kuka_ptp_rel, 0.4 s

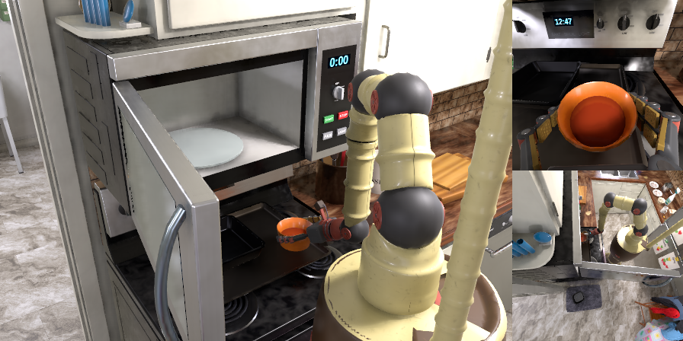R joints 78 34 58 91 141 64 -2, 303 -513 993, 70 -54 -47, -61 -79 0, 119. Torso joints 475. Camera 177 809 1902, 16 -87 -46, -98 -18 0

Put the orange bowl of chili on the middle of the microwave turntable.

PTP_REL {A1 0.95, A2 -13.29, A3 -0.11, A4 13.02, A5 -4.15, A6 -0.41, A7 0.11}
GRIP(103.0)
